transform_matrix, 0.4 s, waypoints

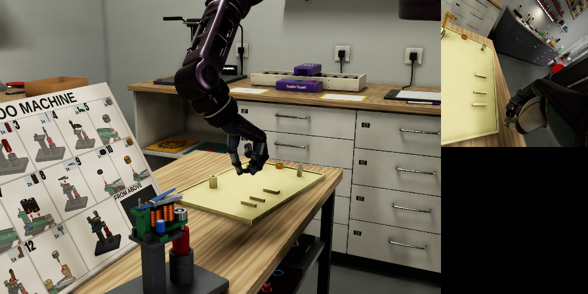R 326 -215 107, 0 -1 -100, -98 -21 0, 10, tips 12 27 105, 21 49 106, 6 50 105, -8 35 50, -18 34 45. Base. Camera 435 683 402, -6 -96 -27, -100 7 0
matrix: 0.206 -0.979 -0.003 0.326 -0.979 -0.206 -0.007 -0.215 0.006 0.004 -1.000 0.107; gripper: 0.010; thumb: 0.012 0.027 0.105; index: 0.021 0.049 0.106; middle: 0.006 0.050 0.105; ring: -0.008 0.035 0.050; little: -0.018 0.034 0.045
base: 0.000 0.000 0.000

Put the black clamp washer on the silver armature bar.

matrix: -0.100 -0.995 -0.004 0.362 -0.995 0.100 0.000 -0.157 0.000 0.004 -1.000 0.131; gripper: 0.000; thumb: 0.014 0.032 0.103; index: 0.020 0.046 0.105; middle: 0.005 0.050 0.104; ring: -0.008 0.034 0.053; little: -0.018 0.034 0.047
